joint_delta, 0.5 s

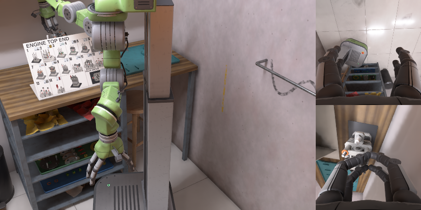R joints 48 37 49 23 44 -139 53, 439 -648 1028, -11 -10 -99, 64 -77 1, 0, tips 20 -1 140, 18 7 144, -18 7 145, -18 -7 145. L joints 87 -62 93 76 129 136 -117, 97 468 924, 0 0 -100, 93 37 0, 126, tips 18 74 147, 18 -74 147, -18 -74 147, -18 74 147. Torso joints 738. Base. Camera 53 1374 1782, -11 -83 -54, -99 11 2

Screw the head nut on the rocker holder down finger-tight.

R501499498501496499497524t498481507i500511503m500511501r500489502 L498501500499499500502500 B500500499
